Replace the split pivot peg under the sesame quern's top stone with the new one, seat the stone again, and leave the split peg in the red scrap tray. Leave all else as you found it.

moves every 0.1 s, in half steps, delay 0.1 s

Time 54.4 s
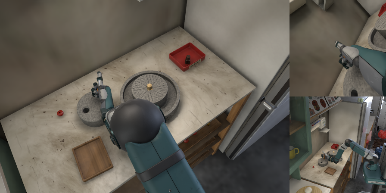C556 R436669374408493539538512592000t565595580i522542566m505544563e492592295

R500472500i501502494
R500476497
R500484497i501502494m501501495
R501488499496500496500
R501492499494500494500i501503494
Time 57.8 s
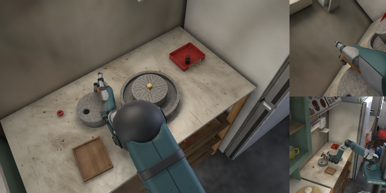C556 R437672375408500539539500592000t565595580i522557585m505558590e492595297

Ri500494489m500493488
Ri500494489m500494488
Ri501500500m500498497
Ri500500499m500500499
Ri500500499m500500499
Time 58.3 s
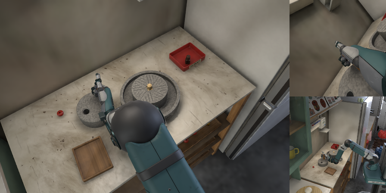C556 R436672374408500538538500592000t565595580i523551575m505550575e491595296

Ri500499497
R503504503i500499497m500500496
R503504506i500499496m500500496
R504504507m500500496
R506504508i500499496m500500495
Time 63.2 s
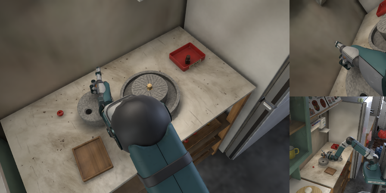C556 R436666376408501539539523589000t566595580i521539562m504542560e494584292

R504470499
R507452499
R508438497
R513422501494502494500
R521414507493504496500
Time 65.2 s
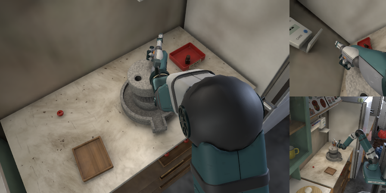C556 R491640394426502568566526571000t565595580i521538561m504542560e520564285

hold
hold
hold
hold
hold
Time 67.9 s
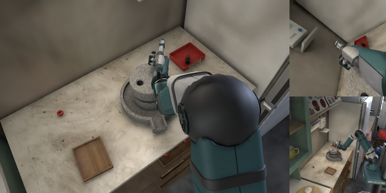C556 R492645393427502568566529570000t565595580i521538561m504542560e520566287

R503476497
hold
R501490499
R501492499493500499500
hold
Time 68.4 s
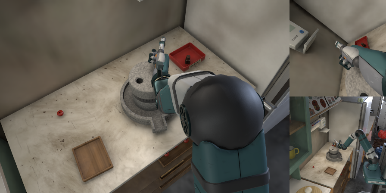C556 R492642393427501568566529570000t565595580i521538561m504542560e520565285

hold
hold
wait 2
R501492499492500497500
R503496500487500496500
R504500501486500494500
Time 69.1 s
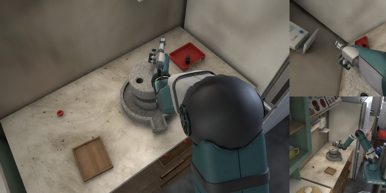C556 R492642393427502568566530569000t565595580i521538560m504542560e520565285

R503500500
R501502499m501502495
R503502497
R506500497
R506500500
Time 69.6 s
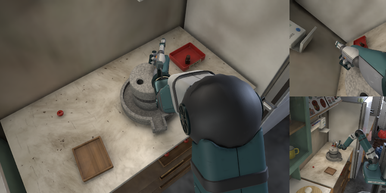C556 R492645393427504568566531568000t565595580i521537560m504542560e520565286

R503500503
R500500500
R500500497
R501502496
R503502497
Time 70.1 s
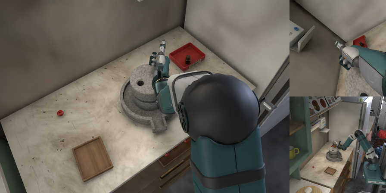C556 R492647394427504569566531568000t565595580i521537560m504542560e520567287

R501502499
R500502497
R500502497
R501500496
hold
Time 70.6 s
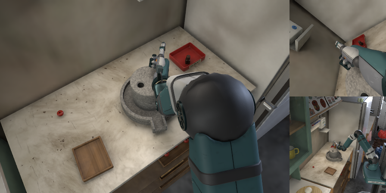C556 R492650394427504568566531568000t565595580i522537560m504542560e520568289

hold
hold
R501504496508500497500i501504495m501502497
R501506496514498494500i500504509m501501512
R501508499513498490500i500517532m500515537
R500508500514498489500i501541543m500536547
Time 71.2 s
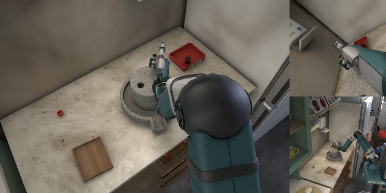C556 R493649393427502568567522571000t565595580i522538565m505541566e520570291

R494508500517498486500i501541533m499537536
R494504497517498486500i501527513m500527516
R503506500513500490500i501511502m500515504
R514504503507502496500
R530500504506506497500t499501500m500504501
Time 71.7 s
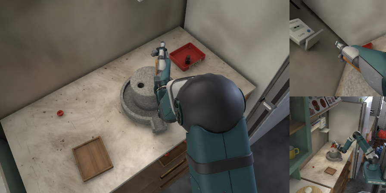C556 R494650394427501568568505573000t565595580i523580605m505582610e520574294

R538492507507506496500
R542470506504508496500
R541448501501508499500
R535434485
R527434468500504500500
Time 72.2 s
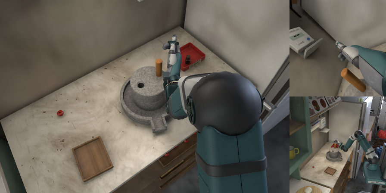C556 R504642395431500573573500569000t564596580i523581605m505584611e524571292

R520440452
R516448445500502500500
R511456449
R506466458
R503476472
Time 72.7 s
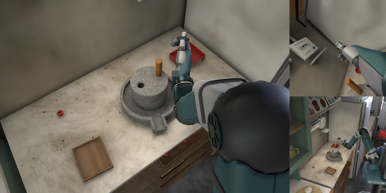C556 R509628382433500574574500567000t564596580i523581605m505584611e527557277

R501484482
hold
R500498497
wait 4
R499500501
hold
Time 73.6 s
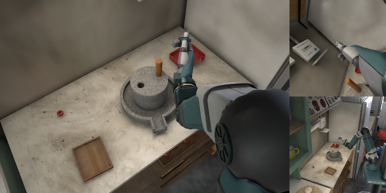C556 R509625379433500574574500567000t564596580i523581605m505584611e527554272

hold
hold
hold
hold
hold
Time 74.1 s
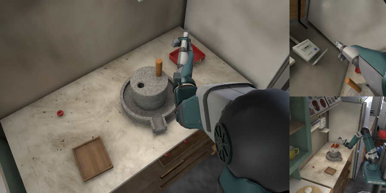C556 R509625379433500574574500567000t564596580i523581605m505584611e527554272

hold
hold
hold
hold
hold
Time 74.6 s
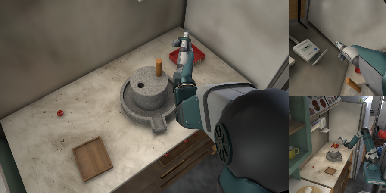C556 R509625379433500574574500567000t564596580i523581605m505584611e527554272

done
